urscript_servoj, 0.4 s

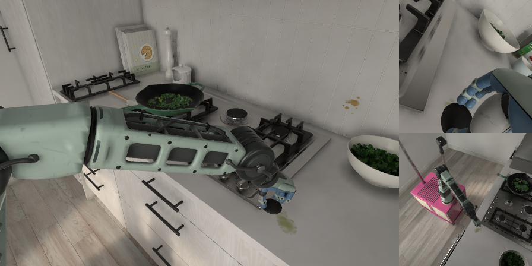R joints 11 11 -11 100 5 32 -5, 865 -281 70, 0 0 -100, 94 -34 0, 34, tips 12 16 104, 20 60 106, 5 65 106, -8 36 47, -18 35 43. Camera 420 -465 540, 61 60 -52, 70 -71 0
servoj([0.1976, 0.1987, -0.1858, 1.7458, 0.0902, 0.5520, -0.0799])
rq_move(148)
set_thumb([0.012, 0.016, 0.104])
set_index([0.020, 0.060, 0.106])
set_middle([0.005, 0.065, 0.106])
set_ring([-0.008, 0.036, 0.047])
set_little([-0.018, 0.035, 0.043])

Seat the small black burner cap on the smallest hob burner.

servoj([0.1245, 0.1849, -0.1960, 1.7282, 0.0167, 0.5823, 0.0328])
rq_move(194)
set_thumb([0.013, 0.029, 0.102])
set_index([0.019, 0.054, 0.104])
set_middle([0.005, 0.058, 0.104])
